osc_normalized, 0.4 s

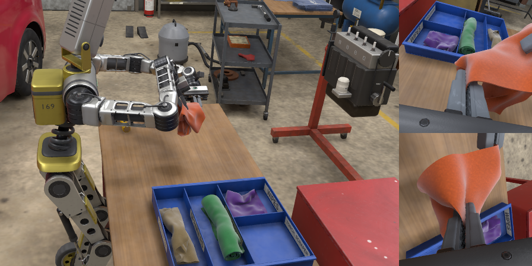R 456 -53 293, 46 0 -89, 89 1 46, 3. L 533 -3 251, 2 -92 -40, -100 -3 0, 3. Base. Camera 67 -1705 1130, 24 84 -49, 97 -23 7

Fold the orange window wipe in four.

[-0.090, 0.122, 0.228, 0.003, -0.075, -0.006, 0.96, -0.099, 0.123, 0.231, 0.075, 0.011, 0.085, 1.00, 0.000, 0.000, 0.000]
